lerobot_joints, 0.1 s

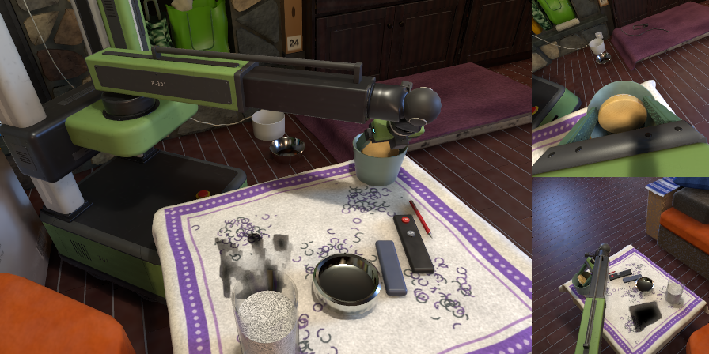R joints -2 257 38 -111 66, 730 169 102, -38 57 -73, 84 55 -1, 95. Torso joints 199. Camera 885 -734 649, -40 71 -59, 89 44 -7
{"j1.pos": -1.7, "j2.pos": 257.2, "j3.pos": 38.4, "j4.pos": -111.1, "j5.pos": 66.1, "grip.pos": 86, "t1.pos": 199.3}

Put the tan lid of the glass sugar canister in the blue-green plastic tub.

{"j1.pos": -1.7, "j2.pos": 257.1, "j3.pos": 38.4, "j4.pos": -111.0, "j5.pos": 66.1, "grip.pos": 77, "t1.pos": 198.1}
